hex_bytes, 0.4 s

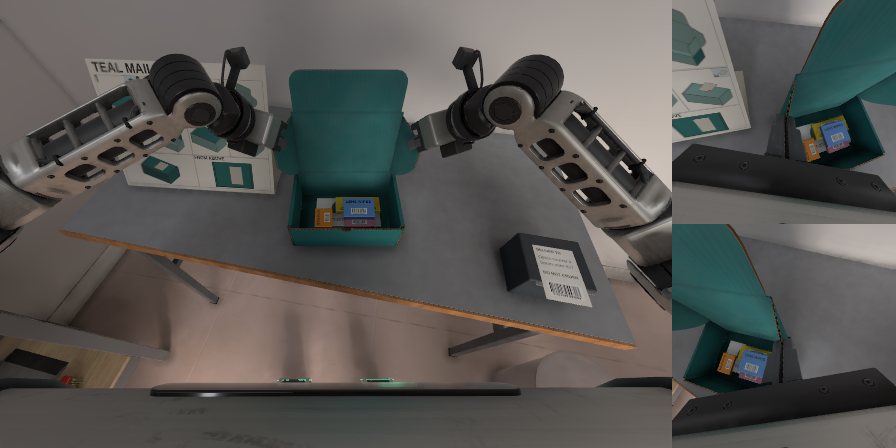R 158 314 406, -28 77 57, 91 2 42, 2. L -113 315 409, 30 77 57, 89 -2 -45, 2. Base. Head 0 56. Camera 520, 0 83 56, 100 0 0

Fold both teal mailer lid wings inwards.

80B75680B5D881BA80FFF80E8B680EA4681458CFEC800800800800800
